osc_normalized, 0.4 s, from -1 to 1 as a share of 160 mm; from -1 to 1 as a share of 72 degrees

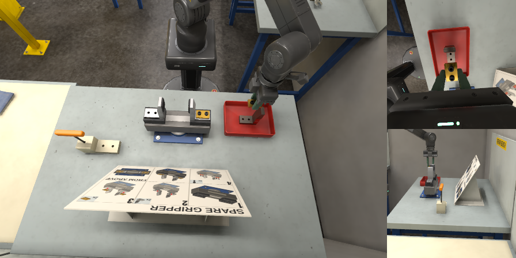R 486 233 159, 0 0 -100, 100 -2 0, 29. Camera 830 9 719, -39 1 -92, -1 100 2

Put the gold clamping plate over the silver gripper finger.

[0.028, -0.216, 0.460, 0.000, 0.000, 0.000, 1.00]
